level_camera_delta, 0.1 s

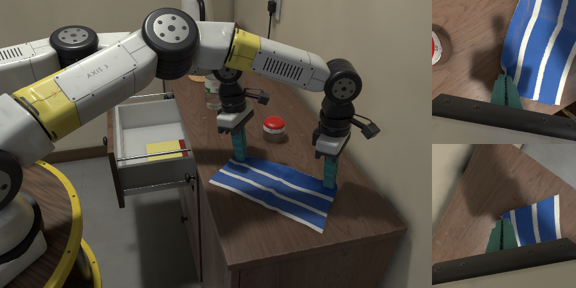R 273 618 681, 8 99 -6, -52 -1 -85, 2. L 69 644 817, 16 98 -9, -52 0 -85, 2. Camera 884, 0 60 80, 100 0 0

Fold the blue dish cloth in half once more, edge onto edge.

R500500500500500500498 L500504499500500500498
